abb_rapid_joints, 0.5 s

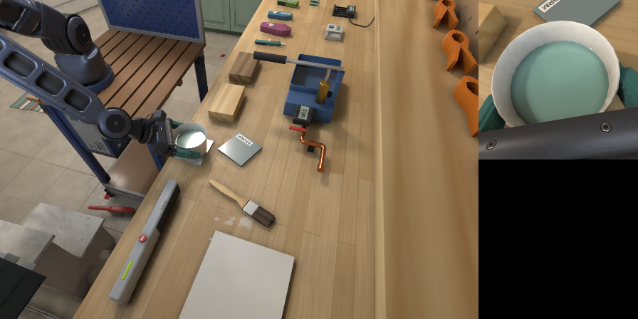R joints -8 46 54 121 61 21 47, 413 535 38, -44 70 -56, 85 53 0, 97. Camera 872 833 637, -58 -19 -79, -30 95 -1
MoveAbsJ [-8.5,45.9,53.5,121.0,61.4,21.2,47.2], vmax, fine, tool0;
g_MoveTo 96.8;

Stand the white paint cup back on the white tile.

MoveAbsJ [-7.6,45.0,53.3,121.5,61.0,22.2,47.5], vmax, fine, tool0;
g_MoveTo 110.0;
